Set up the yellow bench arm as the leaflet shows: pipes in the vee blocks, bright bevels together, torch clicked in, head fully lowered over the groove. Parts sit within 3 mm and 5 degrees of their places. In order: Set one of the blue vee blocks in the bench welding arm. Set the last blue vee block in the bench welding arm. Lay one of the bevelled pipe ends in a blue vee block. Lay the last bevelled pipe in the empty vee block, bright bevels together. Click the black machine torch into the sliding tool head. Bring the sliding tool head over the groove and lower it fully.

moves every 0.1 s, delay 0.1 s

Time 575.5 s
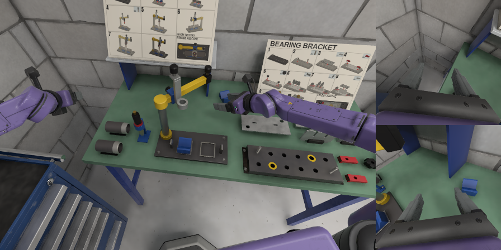C553 R538637389447556563577502563077e617579291 L390618373479562576596500526070e372564256 E489552

R527519545500523498500
R522523542500523498500
R516523536500520499500
R512520528500516499500
R507513517501510499500
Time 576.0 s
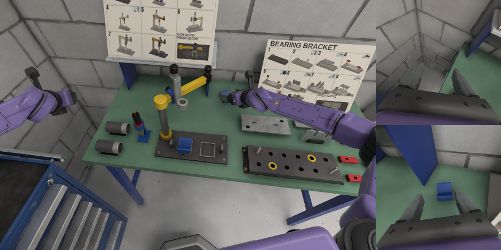C553 R549644407470558576593500537074e610585298 L390618373479562576596500526070e372564255 E489552

hold
R501502502500502500500
R500501500
hold
hold
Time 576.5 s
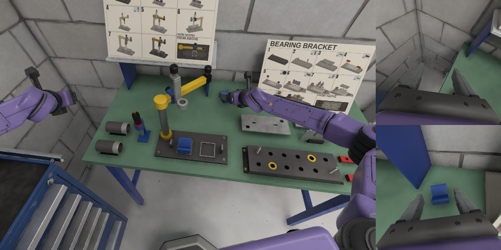C553 R550647410475557578595500530074e607588301 L390618374479562576596500526070e372564256 E489552

hold
R496508510
R493515521500501500500
R491521527
R491520527500501500489
R493516521
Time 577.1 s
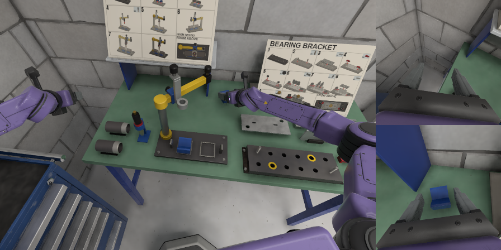C553 R548651415476558578595500530074e601590305 L390617374479562576596500526070e372564256 E489552

R495511516
R498506509
hold
hold
hold
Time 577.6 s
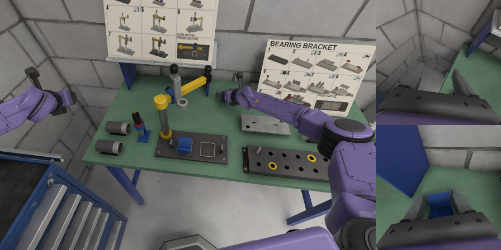C553 R546656422476558578596500529063e594592309 L390618373479562576596500526070e372564255 E489552

R500500500501500500460
R500500500500500500460
R500500500500500500460
R500500500500500500490
R500499500500500500490
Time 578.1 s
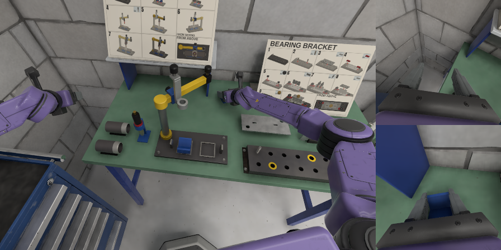C553 R546656422476557578596500529050e594592309 L390618374479562576596500526070e372564256 E489552

R500492499500500500490
R500484499
R500477500
R499476499
R500483499
R500490499
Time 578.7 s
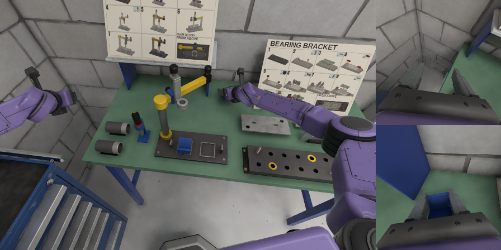C553 R546651421476557578596500529050e595590308 L390618373479562576596500526070e372564255 E489552

hold
hold
hold
hold
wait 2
R500498499
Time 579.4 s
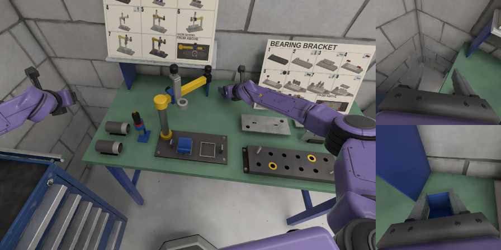C553 R546649421476557578596500529050e596588308 L390618373479562576596500526070e372564255 E489552

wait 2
R491495485499501499500
R483492470498502499500
R474489454498504499500
R472487447498506500500
R470488443498508500500
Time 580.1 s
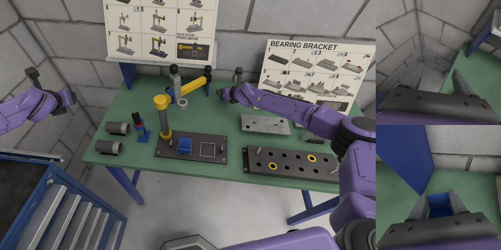C553 R542647414478559578596500527050e600588306 L390618373479562576596500526070e372564255 E489552

R470490442499510500500
R471492441499512500500e504503496
R473494440500512500500
R475495438500512500500
R477496437501512500500
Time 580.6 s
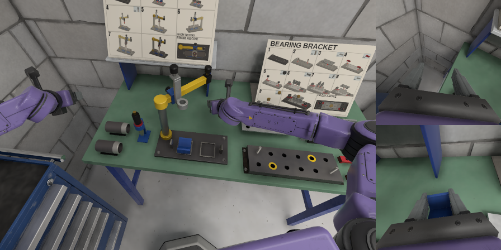C553 R530643390489560579599500514050e604588303 L390618373479562576596500526070e372564255 E489552

R480499436501512500500
R484502436501512500500
R489507435502511500500
R493511437502511500500e484510508
R496513444502510500500
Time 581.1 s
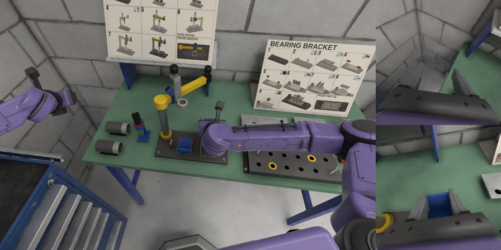C553 R522643364503559581600500497050e600589306 L390618373479562576596500526070e373564255 E489552

R499513455501509500500
R500509472
R500505485
hold
R500500498
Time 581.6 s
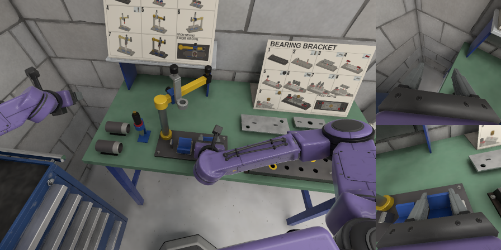C553 R521648347511557581599500487050e595592308 L390618373479562576596500526070e373564255 E489552

hold
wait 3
R500500499
hold
hold
hold
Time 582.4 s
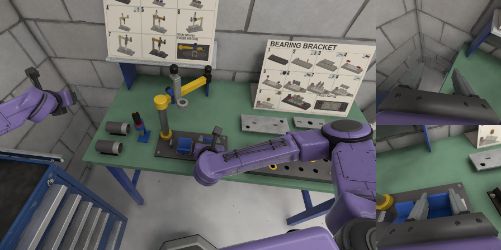C553 R521649347511558581599500486050e594593308 L390618373479562576596500526070e372564255 E489552

R500505500
R500510500
R500513500500501501500
R500510500
R500506499
R500503499500500500500
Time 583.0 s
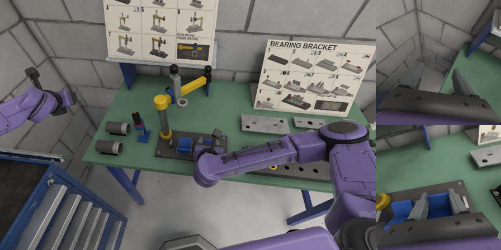C553 R521652347511558581599500486050e594594308 L390618373479562576596500526070e372564255 E489552

hold
hold
R500501499500500500514
R500501499500500500508
hold
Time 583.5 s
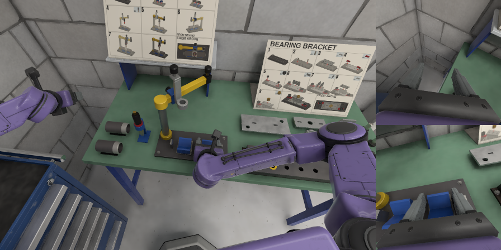C553 R521653347511557581599500486064e594595308 L390618373479562576596500526070e372564256 E489552

hold
R499492500500499500500
R496477499500498500500
R487467497500494499500
R474469494499487497505
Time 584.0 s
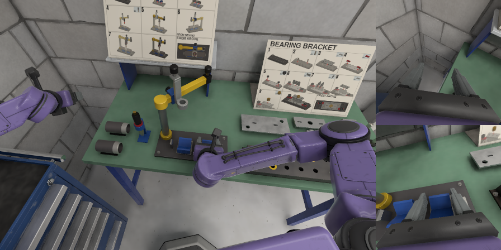C553 R520649347510558581599500487058e594594308 L390618373479562576596500526070e372564255 E489552

R463477492499482496503
R456484491499478495500
R453487490499478495500e484501508
R451488490499477495500e482501508
R450490490499477496503
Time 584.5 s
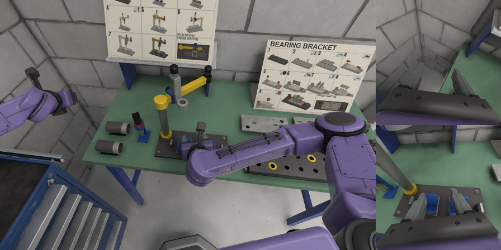C553 R504640343492559581599494514061e590590312 L390618373479562576596500526070e373564255 E489552

R448491491499477496500
R447492492499477496500
R446494492499477496500
R446495492499477496503
R446496492499477497500
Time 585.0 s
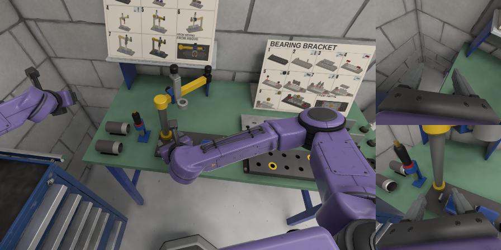C553 R482637340470561573588488546067e580590315 L390618373479562576596500526070e373564256 E489552

R447497493500477497500
R447499494500477496500e475505504
R449501494500477496500e474507502
R450502495499477496500
R453503496499477496504
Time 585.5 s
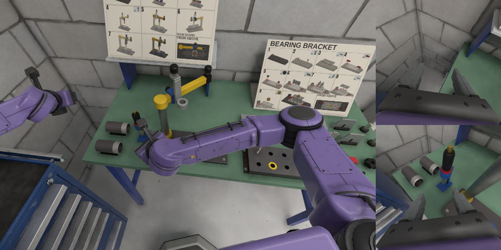C553 R459636337452564560568483572067e569591318 L390618373479562576596500526070e373564255 E489552

R455504498500477497500
R457506500500477497497
R460507501500477498500
R462509503500477498500
R465511506501477499500
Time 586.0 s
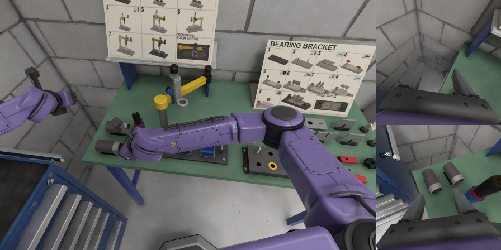C553 R441639337439567542539480590068e558591318 L390618373479562576596500526070e373564256 E489552

R469511508501479500500
R475509508501482501500
R483506506500487501500
hold
hold
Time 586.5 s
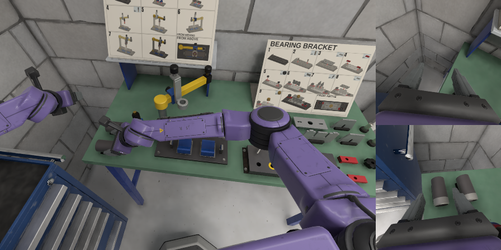C553 R429643339430567525514479597068e550591318 L390618373479562576596500526070e373564255 E489552

hold
hold
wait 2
R493511503
R486521506501500500500
R481527508
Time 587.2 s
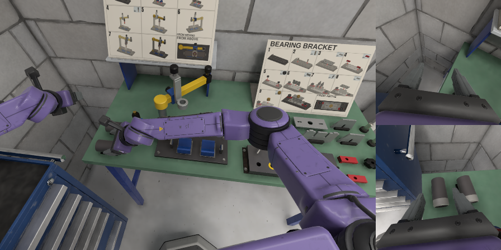C553 R429643340429567524513480597068e549591318 L390618374479562576596500526070e372564256 E489552

R481525508501499500492
R484519506
R488514504500500500500
R493508502
hold
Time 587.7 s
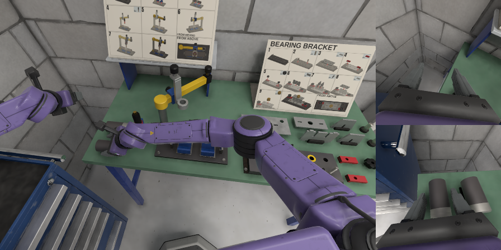C553 R421653343429567523512479597060e540596314 L390618373479562576596500526070e373564255 E489552

hold
hold
hold
R500500500500500500460
R500500500500500500460
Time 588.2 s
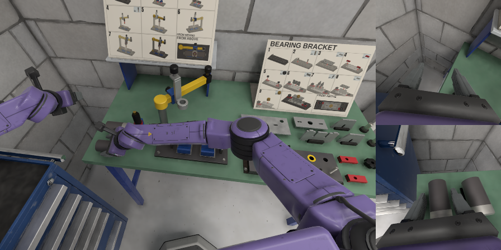C553 R420654343430567524513479597058e539596314 L390618373479562576596500526070e373564255 E489552

R500500500500500500460
R500500500500500500490
R500494500500500500490
R500485500500500500490
R500477500
R500474500
R501478500
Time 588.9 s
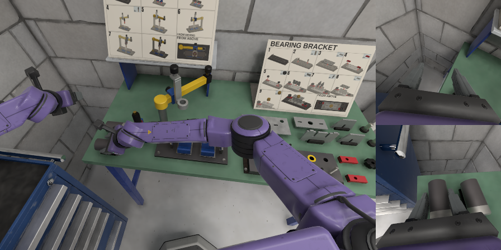C553 R421651343430567524513479597048e539595314 L390618373479562576596500526070e373564255 E489552

R501486500
hold
hold
hold
R514494491499499500500e516502504
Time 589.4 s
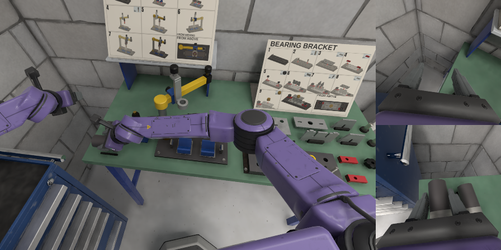C553 R421645343430567524513479597048e540592315 L390618373479562576596500526070e373564255 E489552

R528490484498498499500e531497508
R545486480497498499500
R555486483497498499500
R561486489496499499500
R563487494496500499500
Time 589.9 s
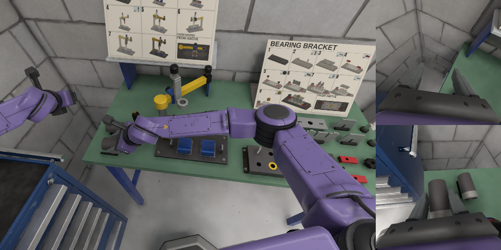C553 R435641337430568520511482598048e553590318 L390618373479562576596500526070e373564255 E489552

R563487497
R563486499497501500500
R564486500
R564487502497500501500e561492481
R564491505498500501500
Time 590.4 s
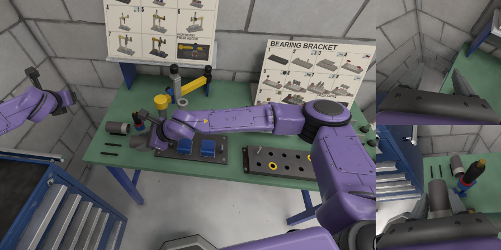C553 R462636336430569518512486598048e579585317 L390618373479562576596500526070e373564255 E489552

R563497508498500501500
R562505512498501501500
R558512514499501502500
R550515514499501502500
R539515513
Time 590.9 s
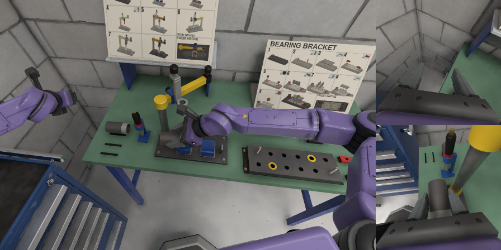C553 R487637340429568517513489599048e602582306 L390618373479562576596500526070e372564255 E489552

R524510509
R512505504
hold
hold
hold
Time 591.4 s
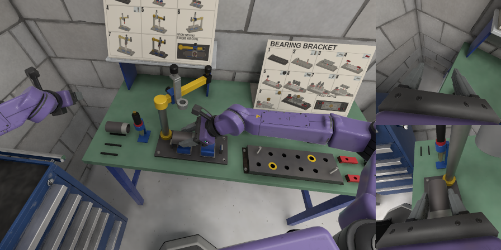C553 R495640343429568517513489599048e609583300 L390618373479562576596500526070e373564255 E489552

hold
R498505500
R497511500
R497514499
R499512500500500501500
R500510499
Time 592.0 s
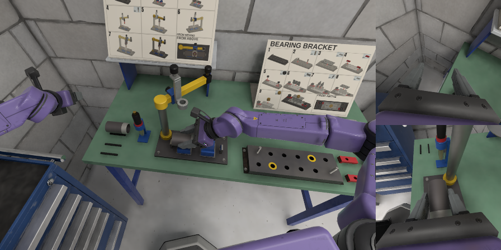C553 R495644343429568517513489599048e608584301 L390618373479562576596500526070e373564255 E489552

R501508500
hold
hold
hold
R500501500500500500514
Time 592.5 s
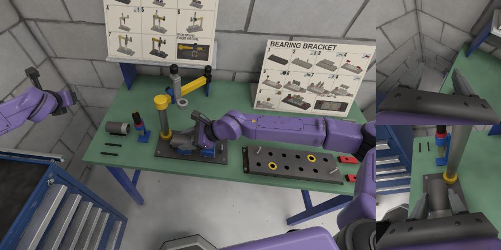C553 R495646343428567517513489599048e607585301 L390618374479562576596500526070e373564256 E489552

R500501500500500500512
hold
hold
R501492499 L503502499499497499500
R503477499500501500500 L509505498498493496500
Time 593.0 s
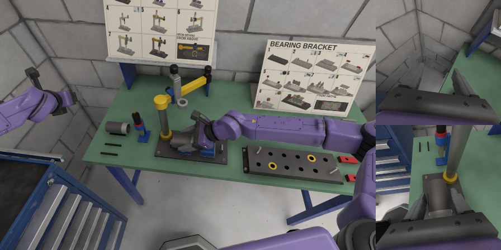C553 R495646343428567517513489599060e607585301 L390618373479562576596500526070e372564255 E489552

R512465501500506501500 L515509496497488493500
R526463503499513502506 L520512495497484491500
R538469504499518503505 L523514494496482490500
R546476506499521503500 L524515494496480489500
R550482508500522504500 L524515494495480489503
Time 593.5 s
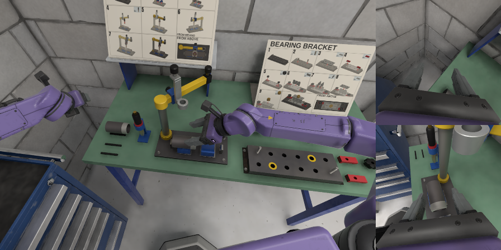C553 R504634344430566527528491596065e614580295 L397622372472568568589491545070e375564261 E489552

R552486510500522504500 L524515494495480489500
R553489512500522504505 L524515494495481489500
R555491513500522504500 L525515493496481489496
R556492514500522504500 L525515493496481489495
R556492515500522504500 L525515493495480489500
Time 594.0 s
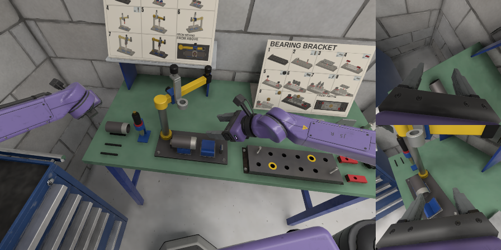C553 R526628348438562548557493582070e626577276 L407629369466577555570482569068e382564270 E489552

R556492515500522504500 L525515494495481489500
R555493516500522504500 L525515494495481489500
R553493515500522504500 L525515493495481489500
R551493515500522503500 L526515493495481489500
R546494513500521503500e504496478 L526514494496481489500
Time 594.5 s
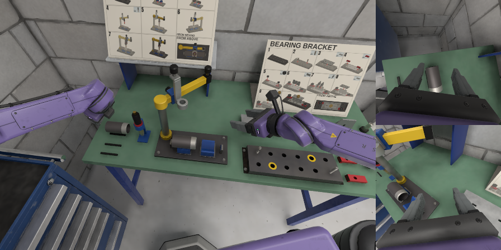C553 R549625355453559566581497559070e631574260 L418635366466586539544478587068e389565278 E489552

R539495511500518502500e503496484 L526515494496481489500
R527496507500513502500e501497489 L524513495496482489500
R515498504e500499495 L520512495496485491500
Re500500498 L514508496497489494500
hold
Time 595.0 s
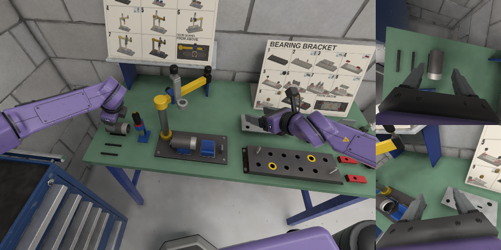C553 R562624358466558574591500542070e631573253 L428641364471592526517479596068e395569284 E489552

L503502499
hold
L500500500
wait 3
L496512503500500499500
L493525505500499499500
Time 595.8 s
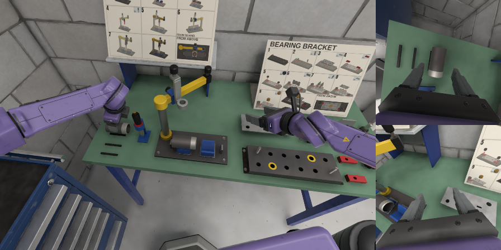C553 R562624358466558574591500541070e632573253 L429642364472593524514479597068e397570285 E489552

L491534506
L491532507501499500492
L493526506501500500500
L494519504
hold
